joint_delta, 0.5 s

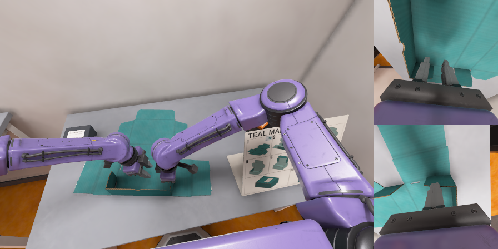R joints 95 12 60 107 -74 -72 37, 359 14 88, 0 0 -100, -98 19 0, 0. L joints 100 43 51 115 -73 -50 -22, 400 107 90, -5 -30 -95, 98 -18 1, 32. Torso joints 832. Base. Head -9 53. Camera 122 -12 742, 60 -9 -80, -16 -99 0

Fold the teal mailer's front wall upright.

R499500499499498501500500 L519564428636336491638500 T498 B500500500
